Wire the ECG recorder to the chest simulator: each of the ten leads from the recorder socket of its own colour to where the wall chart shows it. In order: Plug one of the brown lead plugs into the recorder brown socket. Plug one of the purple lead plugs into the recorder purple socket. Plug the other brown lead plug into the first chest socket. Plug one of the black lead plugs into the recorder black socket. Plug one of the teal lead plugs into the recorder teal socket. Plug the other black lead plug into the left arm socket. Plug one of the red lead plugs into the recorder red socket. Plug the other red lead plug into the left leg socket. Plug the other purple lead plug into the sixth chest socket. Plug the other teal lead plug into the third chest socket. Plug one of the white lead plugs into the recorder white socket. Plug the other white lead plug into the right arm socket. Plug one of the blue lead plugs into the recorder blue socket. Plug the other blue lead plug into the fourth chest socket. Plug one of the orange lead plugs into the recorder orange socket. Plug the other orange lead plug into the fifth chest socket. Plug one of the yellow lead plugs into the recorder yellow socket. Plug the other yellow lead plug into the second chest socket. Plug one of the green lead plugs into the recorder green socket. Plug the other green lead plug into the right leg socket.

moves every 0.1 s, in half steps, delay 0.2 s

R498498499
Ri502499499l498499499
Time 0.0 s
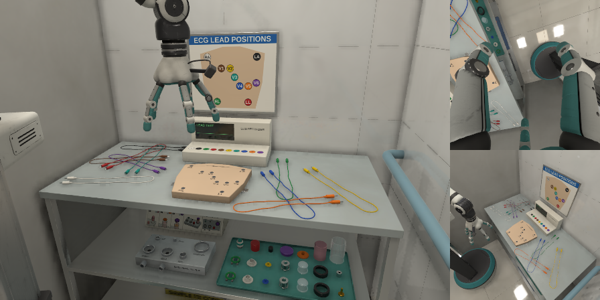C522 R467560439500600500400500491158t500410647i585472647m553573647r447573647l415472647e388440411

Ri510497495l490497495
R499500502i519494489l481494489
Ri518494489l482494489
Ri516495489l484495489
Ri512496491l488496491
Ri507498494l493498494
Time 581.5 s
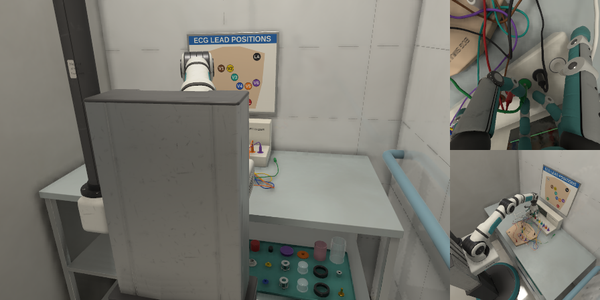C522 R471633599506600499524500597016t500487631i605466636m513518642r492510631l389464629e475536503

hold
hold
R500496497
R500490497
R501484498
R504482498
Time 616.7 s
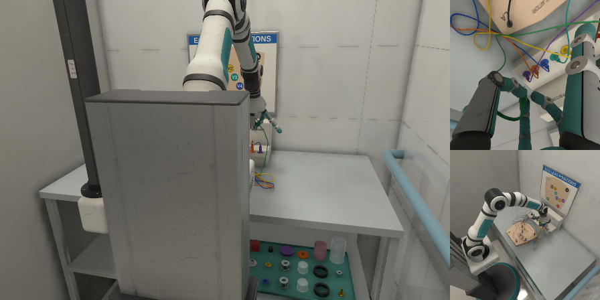C522 R522606563508598521523478595013t500488630i608465633m511515638r491511631l394466636e494488467

R394502417487502502500
R390502419489502501500
R389502420489500501500
R392500420489500501500
R392500420489500501500
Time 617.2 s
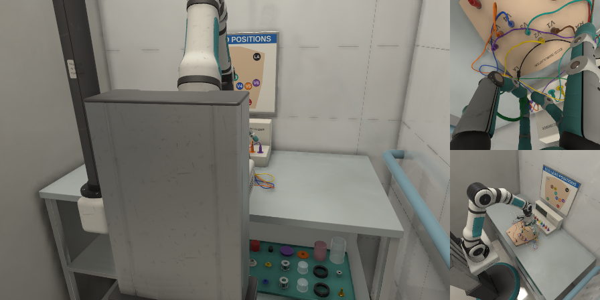C522 R494608541509599511524487596013t500488630i608465633m511515638r492511631l394466636e483480454

R391502422490500502500
R391508425490500502500
R395518426490502502500
R413542438490502502500
R436568455493500502500
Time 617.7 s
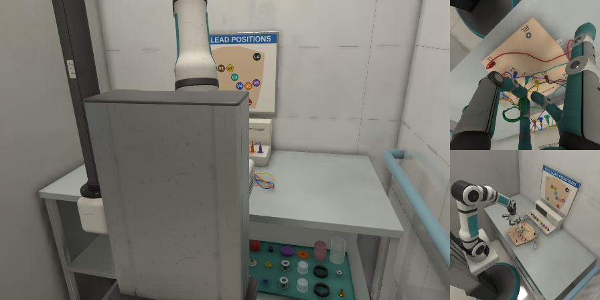C522 R465609520509600503524495597013t500488630i608465633m511515638r492511631l394466636e475476446

R464584477496500502500
R487588494
R497578500
R500560500
R501530498
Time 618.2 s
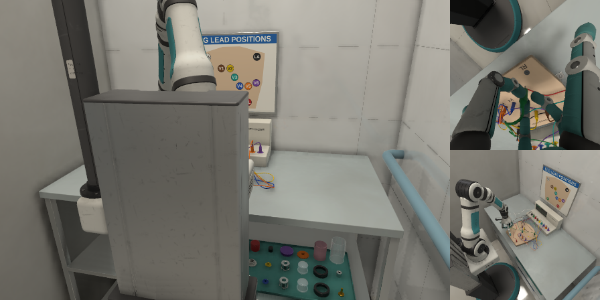C522 R454629512509600498525500597013t500488629i608465633m511515638r492511631l394466636e467483460

R503508497
hold
hold
R504502498500500503500
R507506501502500507500
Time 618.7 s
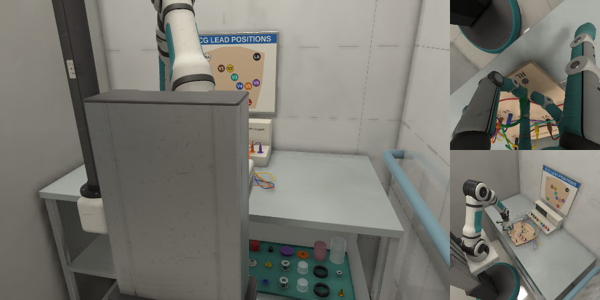C522 R453635512508600498524500597013t500488629i608465633m511515638r492511631l394466636e466485463

R510508501503500508500
R508508499502500507500
hold
hold
hold
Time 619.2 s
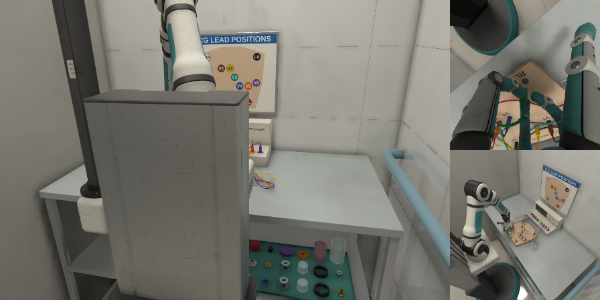C522 R455637512503600499525500597013t500488629i608465633m511515638r492511631l394466636e468486464

R498506496
R497512495
R498512496
R503508497
R503506497
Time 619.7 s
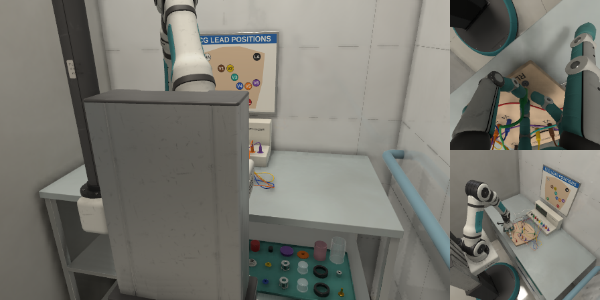C522 R454639512503600499525500597013t500488629i608465633m511515638r492511631l394466636e467487466

R501506498
R500506497
R501506498
R501504498
hold
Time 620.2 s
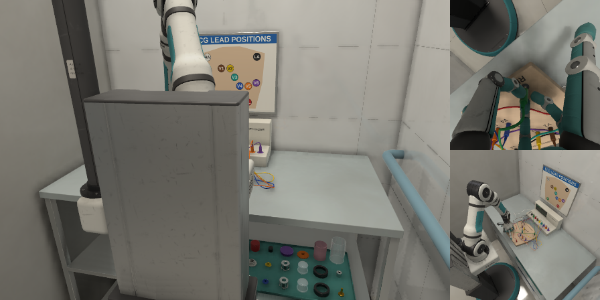C522 R454641512503600499524500597013t500489629i608465633m511515638r492511631l394466636e466488467

hold
hold
R500502500500500503500
R500504500502500504500
hold
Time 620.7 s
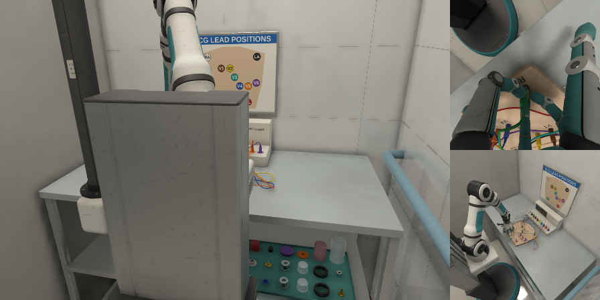C522 R454642512502600499524500597013t500489629i608465633m511515638r492511631l394466636e466488468

R498502499502500504500
R498504499
R501506498
R501506498
hold
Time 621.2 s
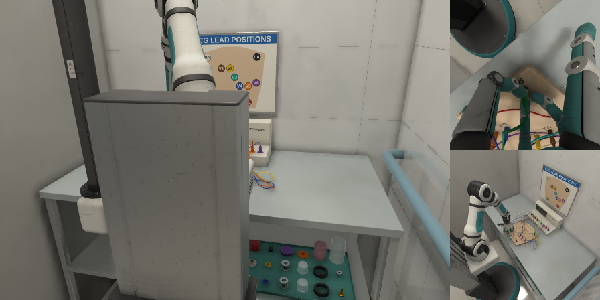C522 R454642512500600500524500597013t500489629i608465633m511515638r492511631l394466636e467489468

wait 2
Rt500503498m500501501r502495497l498499498
R501502498t500500499i501500500m501500500r500499500l499500500
R504502498t500499500r500501500
Rt500499500m501501499r499501500
Rt500499501i500500501r499501500
Rt500498500m501502500r499501500l501500501
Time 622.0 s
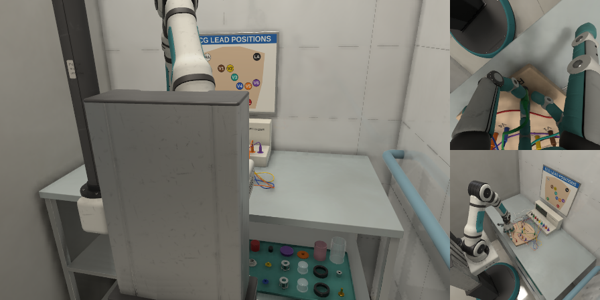C522 R454643512500600500524500597014t500488629i608465633m512515638r492512631l394466636e467489468

R501494498m501502500r499501500l500500501
R503484497i499500500
R505476497
R505472497t500499502i503499497m500500499r500500501l498499498
R504476498t500498502i504499497m499499497r500501501l495498496
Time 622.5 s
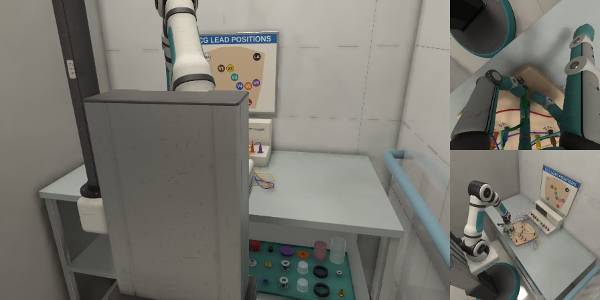C522 R454641512500600500525500597018t500486629i606466635m513517637r491513631l395466636e468487466

Rt500498503i507497494m498498497r499501502l496498497
Rt500498502i507498494m498498497l496499497
Ri504498496l496499496
Rt500499501i503499497l495498496
hold
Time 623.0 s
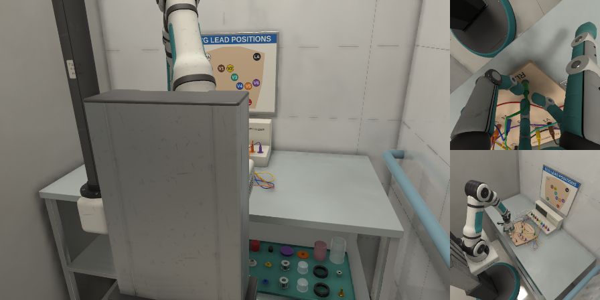C522 R455638512500600500525500597019t500483632i611464631m511515634r490514632l391465633e468486464

R503498497
hold
R503498497
hold
hold
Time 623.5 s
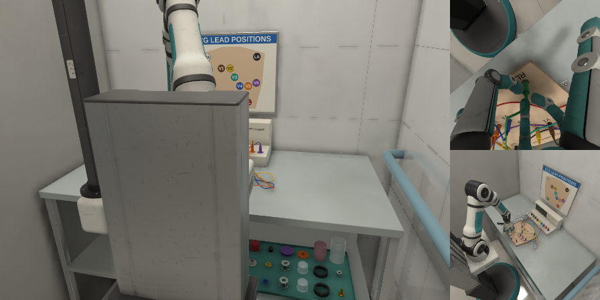C522 R455638512500600500525500597019t500483632i613463629m511515633r490514633l388463629e469486464

Rt500501500m498498499r501499500
Rt500505500m497495499r503496500
hold
Rt500505500m497496500r503496500
Rt500505500m497496500r503496500
Rt500505500m497496500r503496500
Rt500499500m500501500r503496500
Rt500498500r504495501
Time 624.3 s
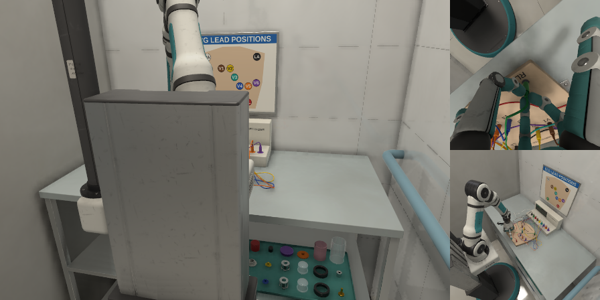C522 R455637512500600500525500597007t500489633i613463629m507510633r493509633l388463629e469486464

Rt500501500m499499499r502499499
Rt500506497i498501502m496496497r502498497l502501502
Ri496501504l504501504
R501504496l504502504
R500504497t500504497i496501503m497496497l505502504
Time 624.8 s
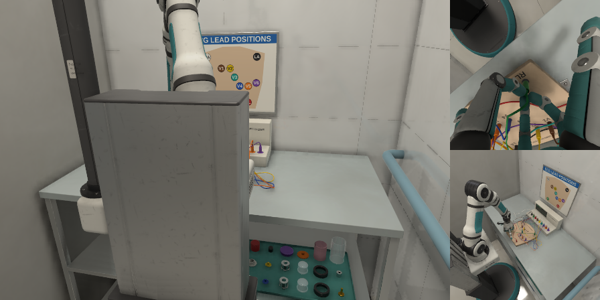C522 R455637512500600500525500597002t500491632i612464630m507509633r495506632l388464630e469486464

R503508497i498501502r502498497l502501502
R503512497t500505497i499501501m497495497r503497497l503501502
R503512497t500505497i497501503m496495497l504501503
R500514497t500506496i498501502m496494496r503496497l503501502
R500512497r504496496l504501503
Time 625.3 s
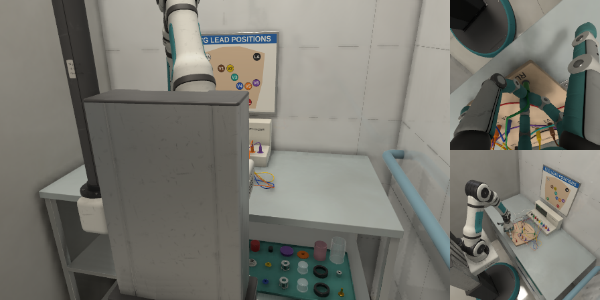C522 R455639512500600500525500597003t500491632i608465633m506509632r495506632l393466635e468486465

R501512498t500507496l504501503
Rt500508495i499500501m495493495r504495495l504501503
hold
R501508498
R501504498t500509494i498500501m494492495r505494495l502501501
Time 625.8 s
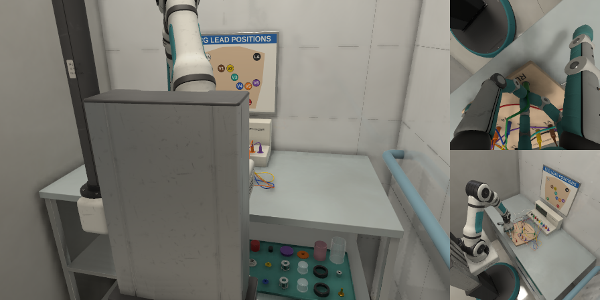C522 R455639512500600500524500597003t500491632i606466635m506509632r495506631l399467639e468487466

R501500498t500509493m494491494r505493494
R501496498
Rt500510492i496502503m494491493r506493493l503501502
Rt500511491i494502504m493490491r506493492l504501502
Rt500510492i494502504m494491492r506493493l505502503
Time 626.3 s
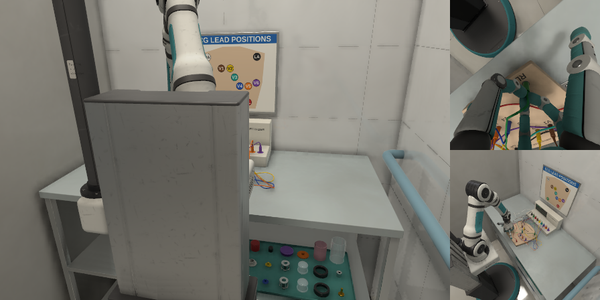C522 R455639512500600500524500597002t500491632i603466637m506509633r495506632l402468640e468486465

Ri494502504l505502503
Ri495502503r505494493l504501502
Rt500502496i501500499m499498496r501500497l497499498
Rt500487500i511497492m507509500r493511501l487496492
Rt500479502i516495488m511515501r486520502
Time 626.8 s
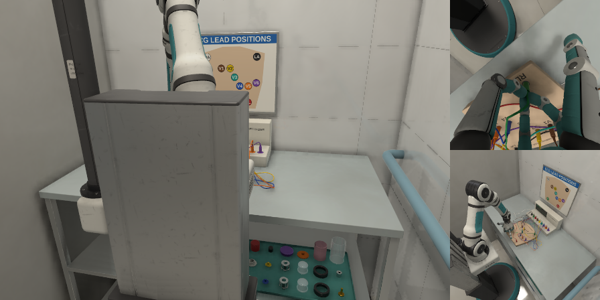C522 R455639512500600500524500597002t500491632i595469642m506509633r495506632l408470644e468486465

Rt500481502i514495489m512516502l487496491
Rt500486502m509512502r490513502l490496492
Rl492497493
hold
R501496496t500499500
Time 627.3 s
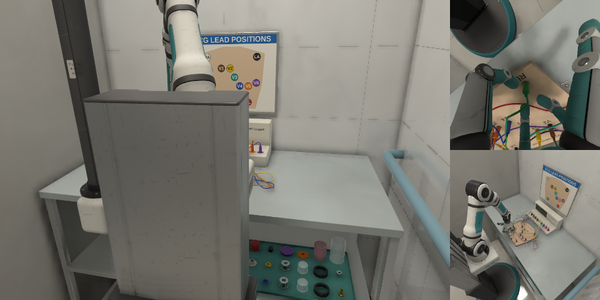C522 R455639512500600500525500597047t500468634i612463630m519526634r481526634l389464631e468486465

R501482496
R501462498
R496440502
R489422504
R479414506
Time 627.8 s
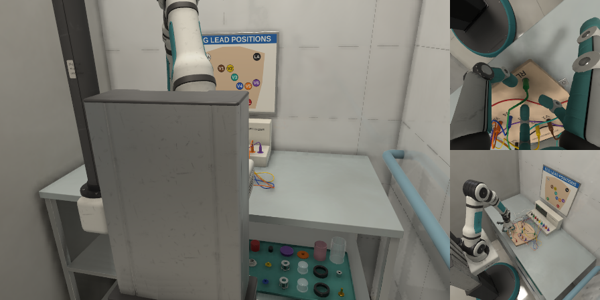C522 R454631512500600500525500597050t500467634i612463629m519527634r480526634l387463629e470483459

R469412505
R462410501
R459410496
R457410495
R458414493
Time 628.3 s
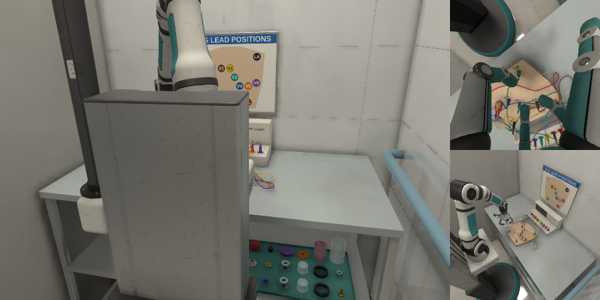C522 R446608513500600500525500597050t500467634i612463629m519527634r480526634l387463629e472476442

R467426495
R477444496
R489468498
hold
hold
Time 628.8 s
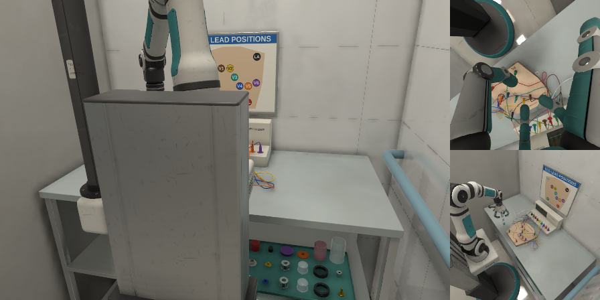C522 R438591512500600500524500597050t500467634i612463629m519527634r480526634l387463629e474473434

hold
hold
hold
hold
hold
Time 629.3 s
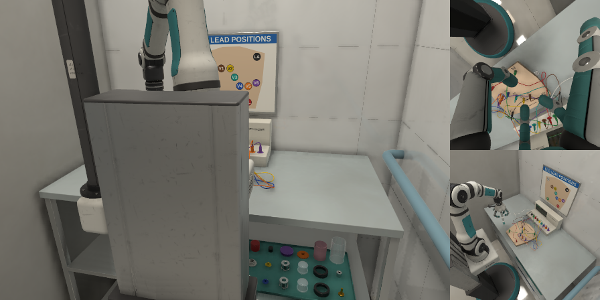C522 R438591512500600500525500597050t500467634i612463629m519527634r480526634l387463629e474474434

hold
hold
hold
hold
hold
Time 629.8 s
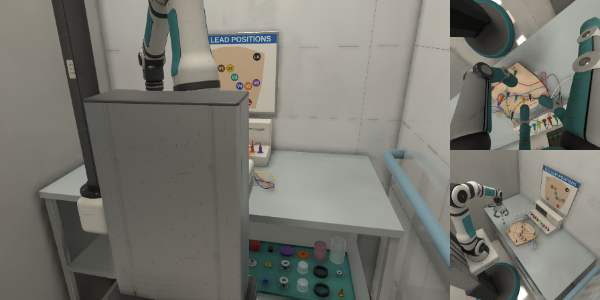C522 R438591512500600500525500597050t500467634i612463629m519527634r480526634l387463629e474474434

done
